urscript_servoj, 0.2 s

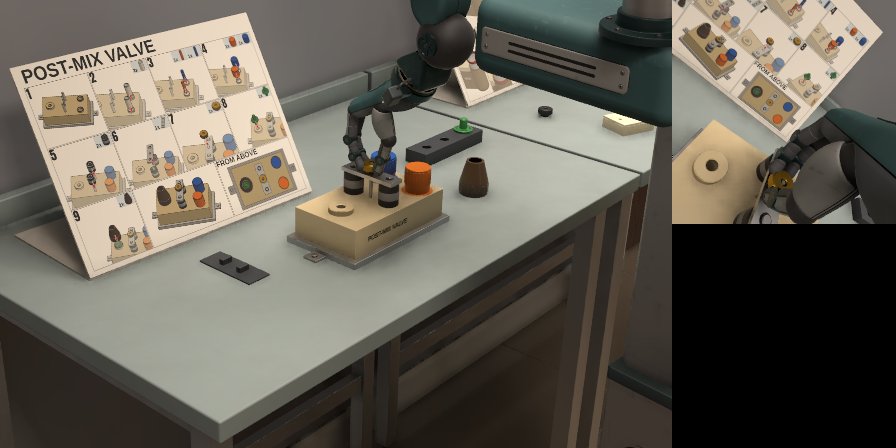R joints -2 63 129 -50 3, 453 32 111, 0 3 -100, 100 -1 0, 15, tips 13 32 123, 23 59 123, 5 66 124. Torso joints 928. Base. Camera -621 1070 731, 67 -61 -43, -67 -75 1
servoj([-0.0367, 1.1003, 2.2588, -0.8661, 0.0557])
rq_move(215)
set_thumb([0.013, 0.032, 0.123])
set_index([0.023, 0.059, 0.123])
set_middle([0.005, 0.066, 0.124])
set_torso([0.928])
set_base([0.000, 0.000, 0.0000])

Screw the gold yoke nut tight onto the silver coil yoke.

servoj([-0.0028, 1.1123, 2.2664, -0.8991, 0.2672])
rq_move(255)
set_thumb([0.019, 0.065, 0.108])
set_index([0.020, 0.040, 0.116])
set_middle([0.005, 0.054, 0.120])
set_base([0.000, 0.000, 0.0005])
